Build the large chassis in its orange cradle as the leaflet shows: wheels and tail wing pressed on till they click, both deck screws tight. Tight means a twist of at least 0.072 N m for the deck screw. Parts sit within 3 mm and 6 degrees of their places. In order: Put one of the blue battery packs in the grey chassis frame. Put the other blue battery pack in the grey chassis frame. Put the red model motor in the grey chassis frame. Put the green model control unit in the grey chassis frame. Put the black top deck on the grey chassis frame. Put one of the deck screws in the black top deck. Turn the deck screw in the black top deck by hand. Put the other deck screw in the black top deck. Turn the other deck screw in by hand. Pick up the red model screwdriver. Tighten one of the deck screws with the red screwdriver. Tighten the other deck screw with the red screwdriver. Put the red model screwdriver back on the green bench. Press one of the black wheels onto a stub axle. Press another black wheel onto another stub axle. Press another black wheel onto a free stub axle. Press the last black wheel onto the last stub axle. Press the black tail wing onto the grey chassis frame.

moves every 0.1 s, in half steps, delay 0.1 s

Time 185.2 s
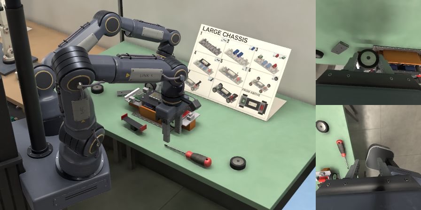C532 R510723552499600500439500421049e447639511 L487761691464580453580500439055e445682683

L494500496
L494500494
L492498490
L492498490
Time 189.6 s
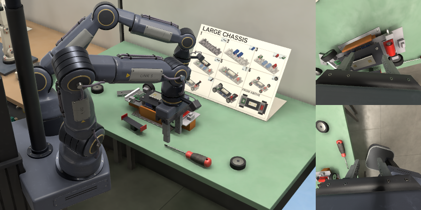C532 R510723552499600500439500421049e447639511 L513747656484598494534500406076e449663655

L578498394506546460500
L576498396502544460500
L578498396498546460500
L578498392496546460500
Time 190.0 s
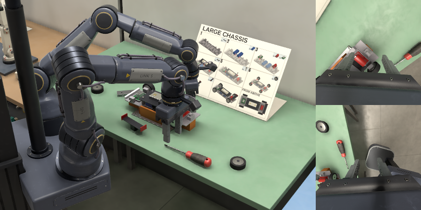C532 R510723552499600500439500421049e447639511 L533747630516599499496500400076e451663642

L576498392492544460500
L576494386488546460500
L576494386484546462500
L572496388482546464500
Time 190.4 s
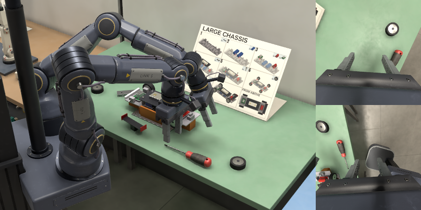C532 R510723552499600500439500421049e447639511 L548747608538592487466500406076e455667639

L570504392480544466500
L564516398478540470500
L546542426482530478500
L528562456488518484500
